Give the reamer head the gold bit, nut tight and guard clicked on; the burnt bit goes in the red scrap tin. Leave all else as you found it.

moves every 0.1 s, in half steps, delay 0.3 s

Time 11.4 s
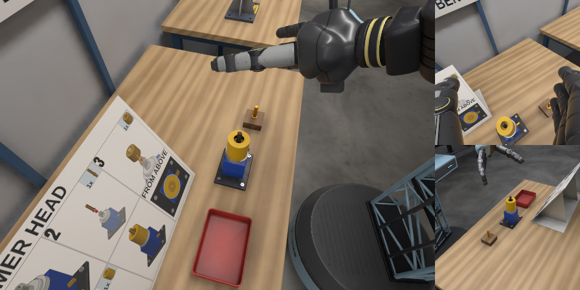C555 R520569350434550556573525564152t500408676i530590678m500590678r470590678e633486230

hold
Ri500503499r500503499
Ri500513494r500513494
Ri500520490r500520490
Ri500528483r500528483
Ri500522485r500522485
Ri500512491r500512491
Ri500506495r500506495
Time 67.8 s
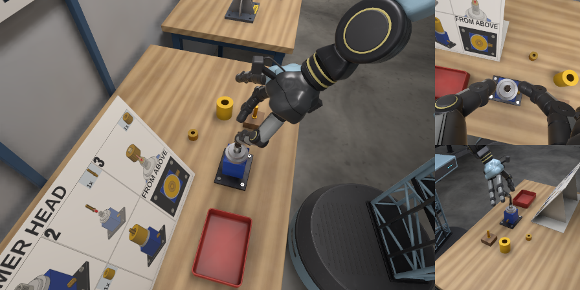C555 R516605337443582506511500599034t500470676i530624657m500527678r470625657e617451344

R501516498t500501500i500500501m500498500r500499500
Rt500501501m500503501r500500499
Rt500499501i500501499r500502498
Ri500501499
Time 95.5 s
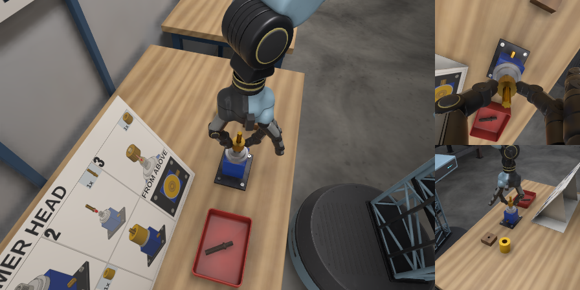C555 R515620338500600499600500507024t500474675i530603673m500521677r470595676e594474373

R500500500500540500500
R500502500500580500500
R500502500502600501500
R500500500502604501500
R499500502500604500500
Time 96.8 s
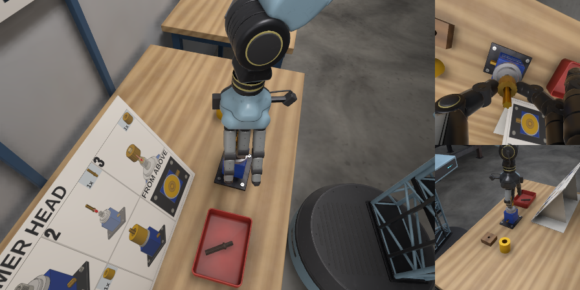C555 R515620337500600499494499400024t500475675i530603673m500522677r470595676e592466350

R502500501501604498500
R502500501502604501500
R502500501502604501500
R502500501501602498500
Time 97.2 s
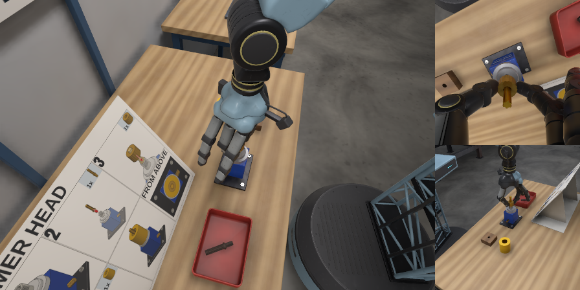C555 R515620337500600499434499425024t500475675i530603673m500522677r470595676e591464341

R502500501501602498500
R502500501500604500500
R502500501500604500500
R502500501500604500500
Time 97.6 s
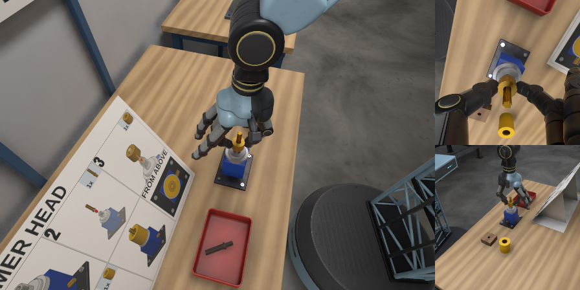C555 R515620337500600500400500492024t500475675i530603673m500522677r470595676e591464331

R500500500501604498500
R500498500501604498500
R500500500500604500500
R500500500502602501500
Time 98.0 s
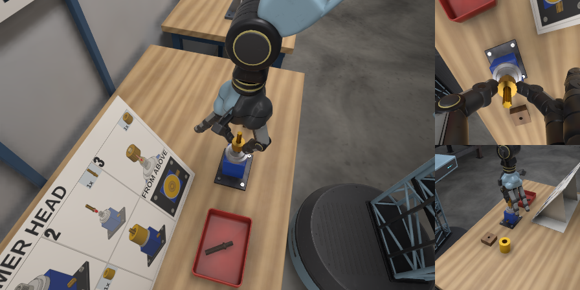C555 R515620337500600500428500570024t500475675i530603673m500522677r470595676e590464322

R500498500502602501500
R500498500500602500500
R500498500500604500500
R500498500500604500500
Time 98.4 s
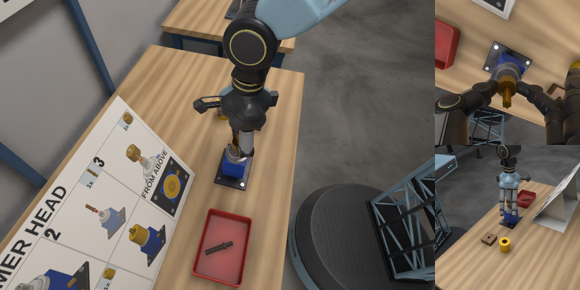C555 R515620337500600500496500600024t500475675i530603673m500522677r470595676e588465312

R500498500500604500500
R499498502500602500500
R497498501502602501500
R497498501502600501500
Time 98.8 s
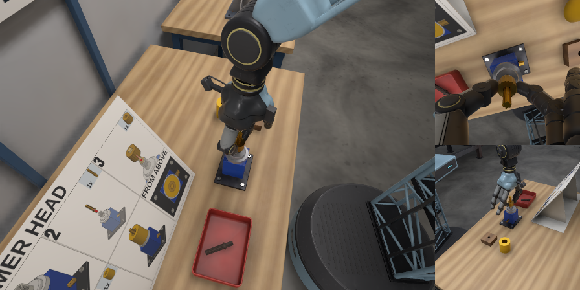C555 R515620337500600500566500575024t500474675i530603673m500522677r470595676e587468302

R499498502500600500500
R499498502500598500500
R497498501502578501500
R497498501502538501500
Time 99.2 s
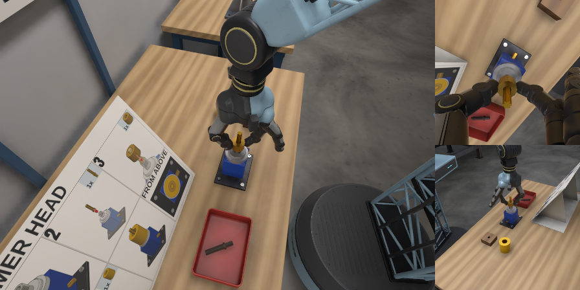C555 R515620337500600500599500511024t500475675i530603673m500522677r470595676e585472291

R499498502500510500500
hold
hold
R500500500
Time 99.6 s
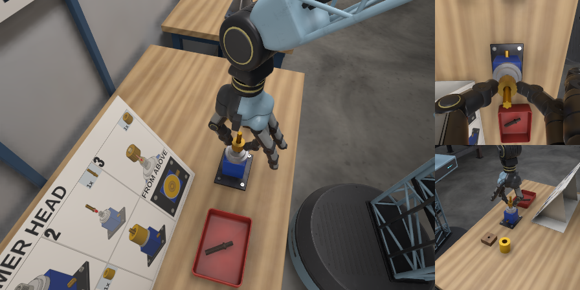C555 R515620337500600500594500466024t500475675i530603673m500522677r470595676e584476283

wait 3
R499498502500502500500t500509497i500503498m500484494
Rt500502499i500501500m500497499
R499498502499500502500t500499500m500501500
R499498502499492502500
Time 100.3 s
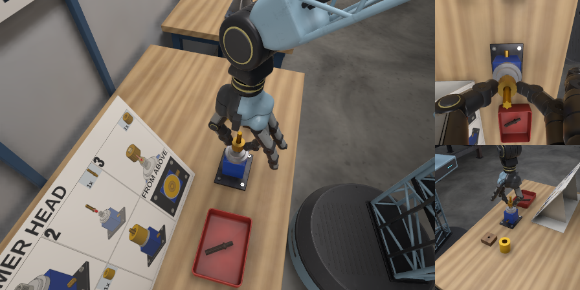C555 R515620337501600500594499467024t500475675i530603673m500522677r470595676e584476283

R499498502500458500500t500499500i500501500
R499500502500422500500t500499500i500498501m500500499
R499500502500404500500t500495500i500502499m500503500r500504498
R502500501500400500500t500496500m500503500
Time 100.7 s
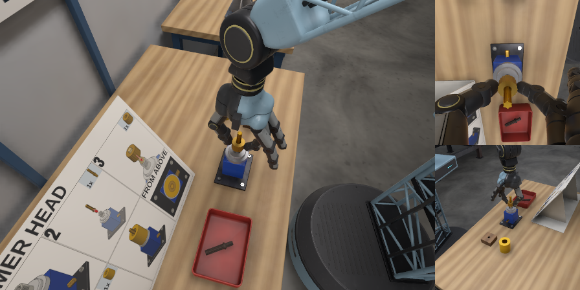C555 R515620337500600499594500466027t500473675i530603673m500524678r470595676e584476284

R501500498500400500500m500503500
R501498498500398500500t500499500i500509494r500512494
R500498500500396500500r500518489
R500500500500396500500i500513491r500518488
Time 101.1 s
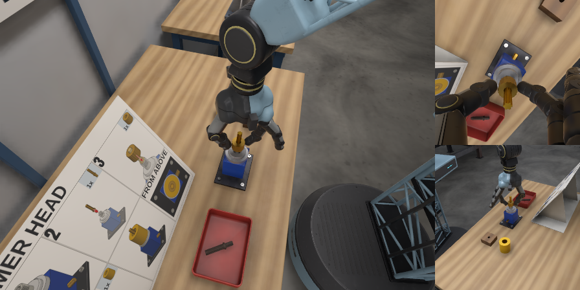C555 R515620337500600500595500530033t500470675i530603674m500527678r470597675e586471293

R500500500498396499500i500509493r500514489
R500498500498396499500i500506495r500510492
R500498500500398500500i500510491
R502500501500398500500i500512490r500504497
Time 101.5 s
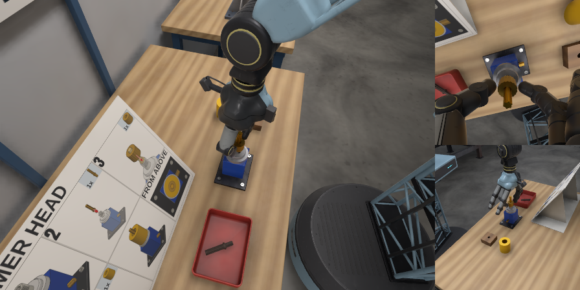C555 R514620337500600501549500587036t500469675i530611668m500529678r470614666e587467303

R500500500498396499500
R500500500498396499500i500507494
R500500500498398499500
R502500501500398500500
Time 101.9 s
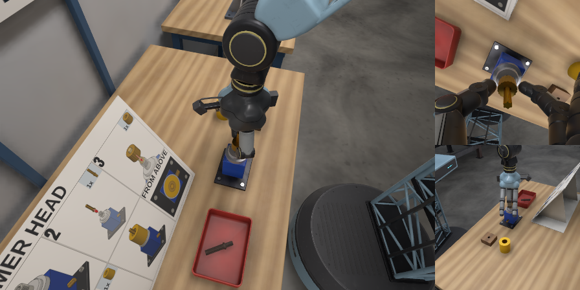C555 R515620337500600501475499597036t500469675i530618663m500529678r470624658e589465313

R502498501500396500500
R500498500498396499500
R500500500498398499500
R500500500500398500500
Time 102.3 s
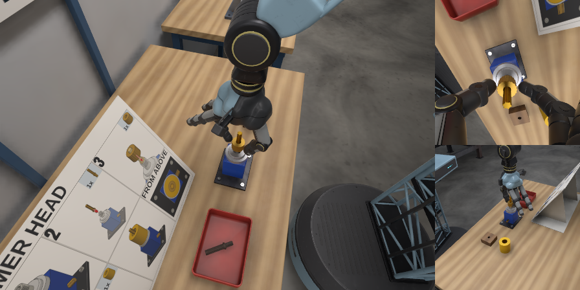C555 R514620337500600500421500561036t500469675i530624657m500529678r470625657e590464323

R500500500500396500500
R500498500500396500500
R499500502498398499500
R500500500498398499500
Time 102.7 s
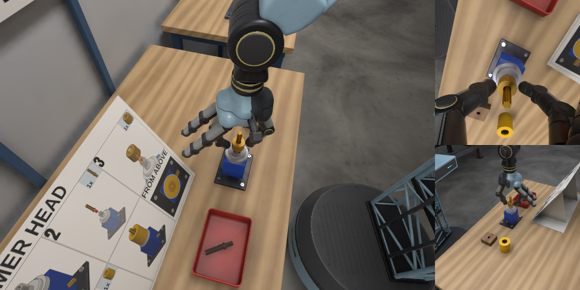C555 R515620337500600500402500480036t500469675i530624657m500529678r470625657e591464332

R500500500500396500500
R500500500500396500500
R500500500500398500500
R500500500498398499500
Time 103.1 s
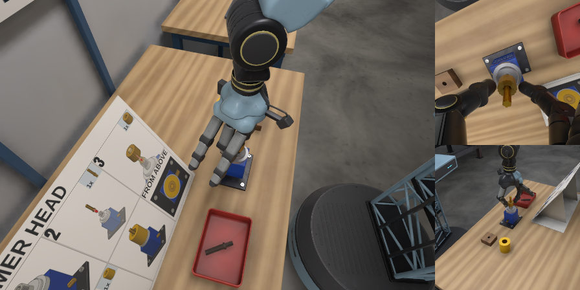C555 R514620337500600500443500418036t500469675i530624657m500529678r470625657e592464342

R502500501498396499500
R500500500500396500500
R500502500500396500500
R501500498500398500500
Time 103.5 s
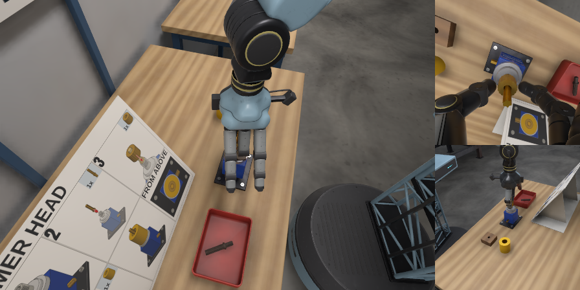C555 R514620337500600500515500401036t500469675i530624657m500529678r470625657e592466352

R500500500498398499500
R500500500498398499500
R500500500499400502500
R500500500499424502500
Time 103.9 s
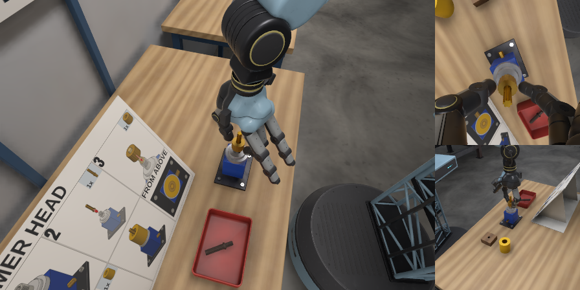C555 R515620337500600500579500439036t500469675i530624657m500529678r470625657e593469362

R500500500500462500500
hold
hold
hold
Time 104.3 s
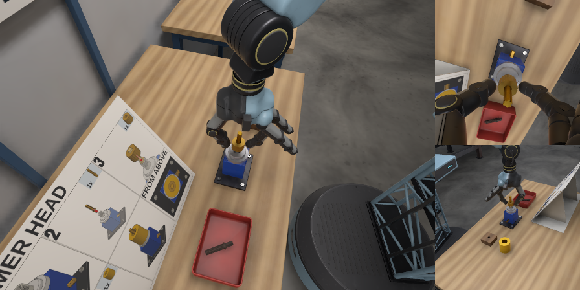C555 R515619337500600500600500499036t500469675i530624657m500529678r470625657e594473372

Rt500503500m500497500
Rt500504500m500496500
Rm500496500
Rt500504500m500496500
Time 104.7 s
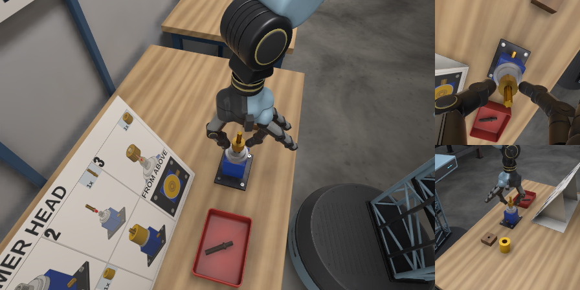C555 R514620337500600500600500508036t500469675i530624657m500529678r470625657e594474373

Rt500504500m500501500
R500500500500506500500t500501500m500498499
R500500500500540500500t500506498i500498502m500488496r500496504
R500500500500578500500t500512496i500494505m500478492r500493506
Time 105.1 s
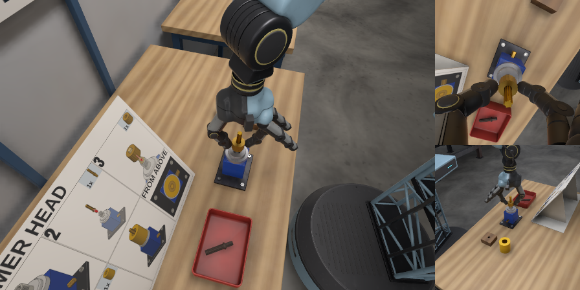C555 R515620337500600500600500507029t500473675i530624657m500525678r470625657e594474373

R501500498500598500500t500515494i500490508m500474490r500493506
R500498500500602500500m500476491r500492506
R500498500500604500500t500516494i500492506m500475490r500492506
R500498500500604500500i500492505r500492506
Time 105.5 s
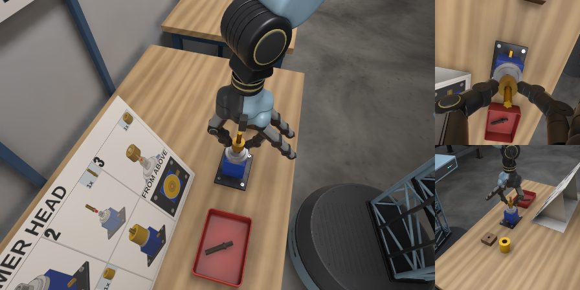C555 R515620337500600500598500480025t500475675i530622659m500524677r470622660e593472369

R500498500500604500500i500492505m500476491r500492505
R500498500500604500500i500492505r500492505
R500498500500604500500i500492505r500493504
R500498500501602498500i500492505r500493504
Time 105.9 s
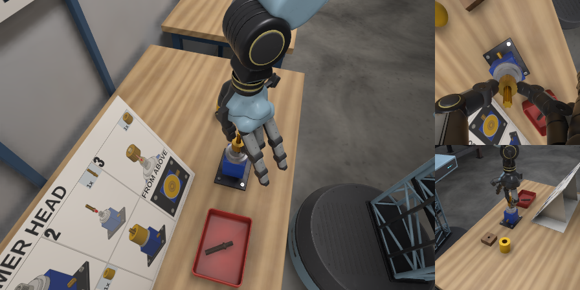C555 R515620337500600500565500424024t500475675i530613666m500523677r470613666e593468358

R500498500501602498500
R500498500502604501500i500496502r500495503
R500498500502604501500
R500498500500604500500
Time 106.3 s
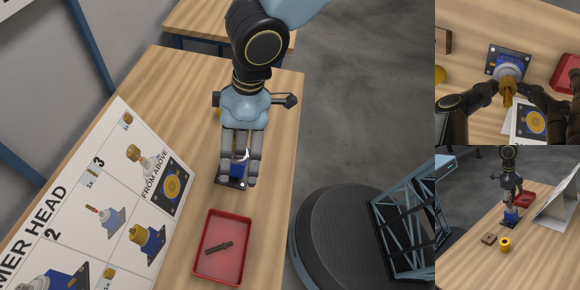C555 R515620337500600499485499401024t500475675i530602673m500523677r470603672e592465348

R500498500500604500500
R500498500500604500500i500499500
R500498500501604498500
R500498500501604498500
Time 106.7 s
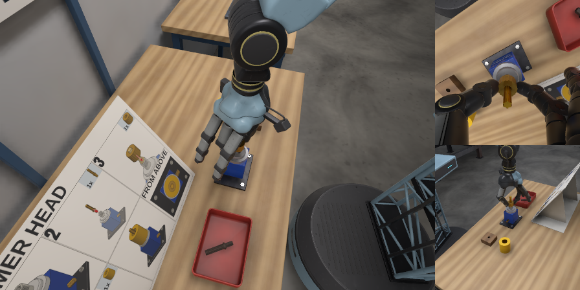C555 R515620337500600499421500439024t500475675i530598675m500523677r470599675e591464338

R500498500500602500500i500498501r500500499
R500498500502602501500
R500498500500604500500r500499500
R498498499500604500500r500497501
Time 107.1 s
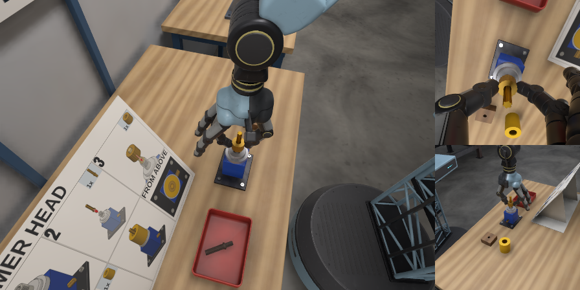C555 R515620337500600499400500501024t500475675i530597676m500523677r470598675e590464329

R500498500500604500500
R500498500501604498500
R500498500501604498500
R499498502502604501500
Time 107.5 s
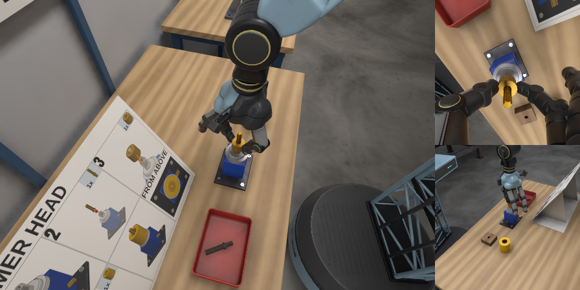C555 R515620337500600499435500576024t500475675i530595676m500523677r470597675e589464320

R499498502502604501500
R499498502500604500500
R499498502500604500500
R499498502502604501500
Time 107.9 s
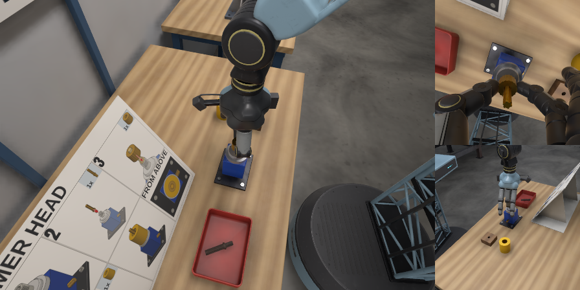C555 R515620337500600500506500600024t500475675i530595676m500523677r470595676e588466310

R499498502502602501500
R499498502500600500500
R499498502500600500500
R499498502500600500500
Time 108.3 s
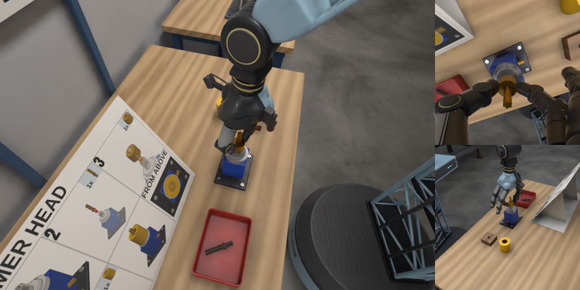C555 R515620337500600500573500568024t500475675i530595676m500523677r470595676e587469300

R499498502502600501500
R501498503502578501500
R501498503500538500500
hold
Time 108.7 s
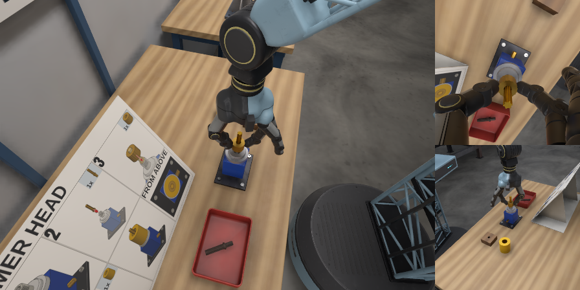C555 R515620337500600499600500501024t500476675i530595676m500523678r470595676e585473289

R501498503500500500500
hold
hold
hold
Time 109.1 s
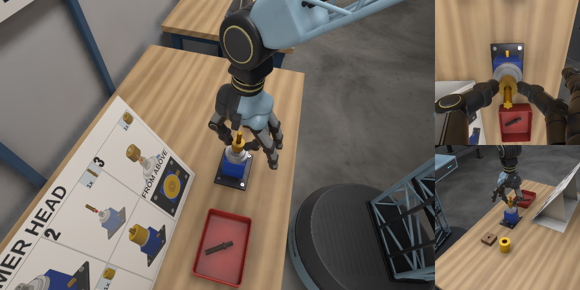C555 R515620337500600499594500466024t500476675i530595676m500523678r470595676e584476284

Rt500512496m500481493
Rt500504499m500493498
Rt500499500m500501500
R499498502500494500500
R499498502500460500500t500499500
R500500500500422500500m500500499
R502500501500402500500t500497500m500502500
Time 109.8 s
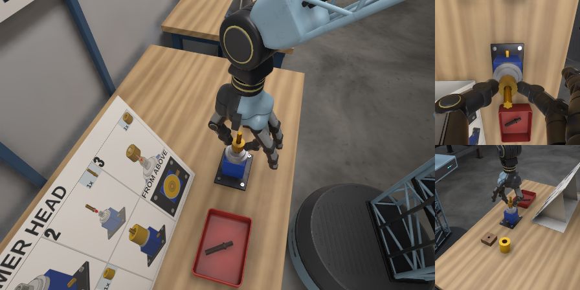C555 R515620337500600500594500466026t500474675i530595676m500524678r470595676e584476284

R500500500500400500500t500497500m500503500
R501500498500400500500t500497500
R500498500500398500500i500510495r500510495
R502498501500398500500i500517491r500519489
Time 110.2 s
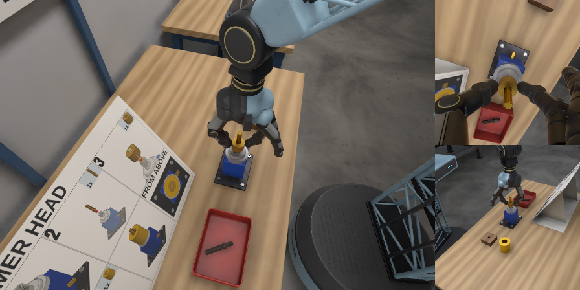C555 R514620337500600500599500512030t500473675i530595676m500526678r470595676e585472291

R500500500498396499500t500499500i500521487r500520488
R501500498498396499500t500499500i500518487r500518488
R500500500500396500500t500499500r500511492
R502498501500398500500i500508493r500508494
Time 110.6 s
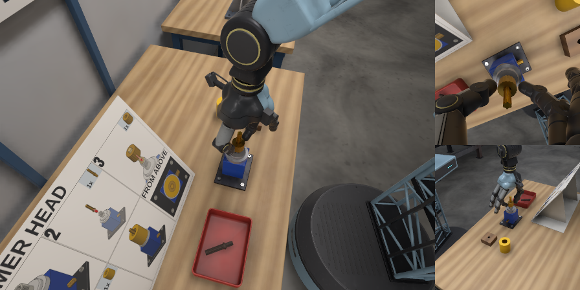C555 R514620337500600500565500576035t500470676i530603672m500528678r470604672e587468301

R500500500498398499500i500505496
R500500500498396499500r500503498
R500500500500396500500
R500500500500398500500
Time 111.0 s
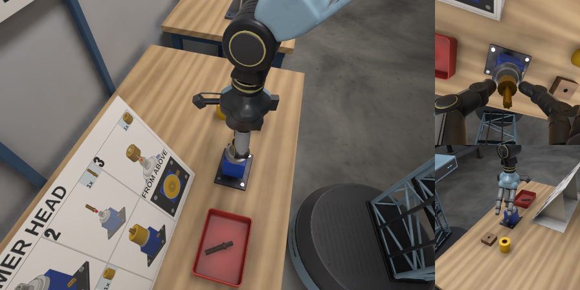C555 R515620337500600500494500600036t500469676i530621660m500529678r470622659e588465311

R500500500498398499500r500501499
R502500501498396499500r500502498
R502498501500396500500
R500498500500396500500
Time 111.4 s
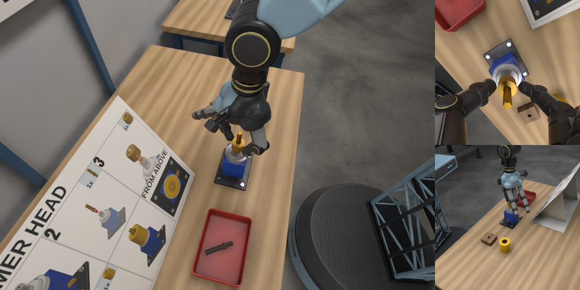C555 R514620337500600501427500568036t500469676i530624657m500529678r470623658e589464321

R500500500498398499500
R500500500498398499500
R500500500500396500500
R500500500500396500500
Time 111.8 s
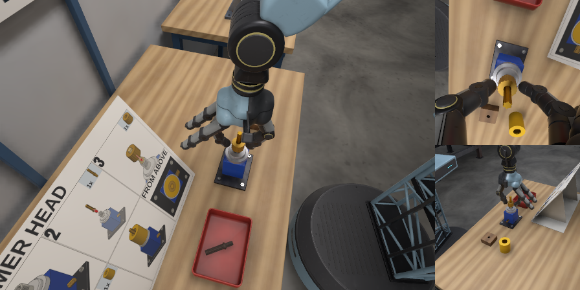C555 R515620337500600500400500508036t500469676i530624657m500529678r470623659e590464330

R500500500500398500500
R499500502498398499500
R500500500498396499500
R500502500500396500500
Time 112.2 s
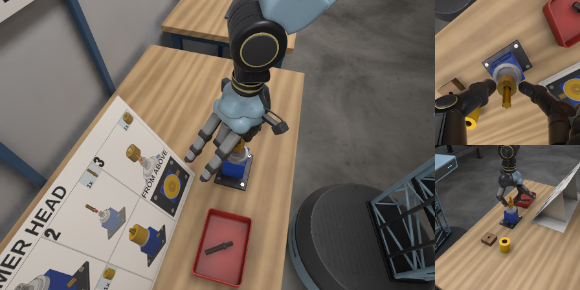C555 R515620337500600500429500430036t500469676i530624657m500529678r470623659e591464340

R500500500500398500500
R501500498500398500500
R500500500500396500500
R500500500498396499500
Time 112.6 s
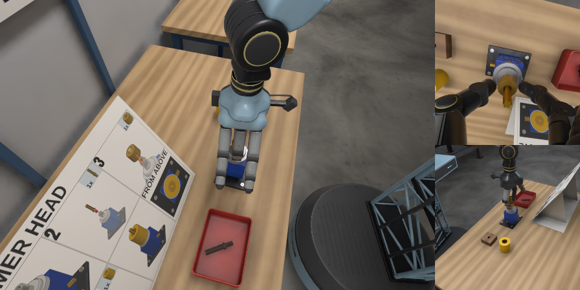C555 R514620337500600500497500400036t500469676i530624657m500529678r470623659e592466350

R500500500498398499500
R500502500499398502500
R500500500499398502500e504516543
R500500500500400500500
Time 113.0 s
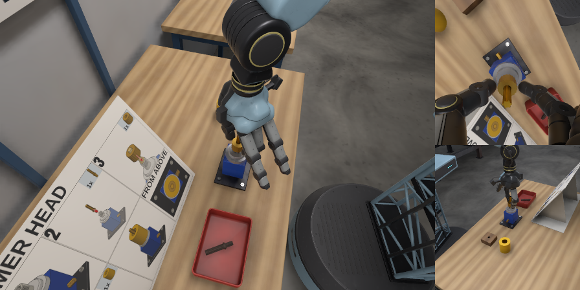C555 R515620337500600500567500425036t500469676i530624657m500529678r470623659e593469360

R500500500500422500500
R500500500500462500500
hold
hold
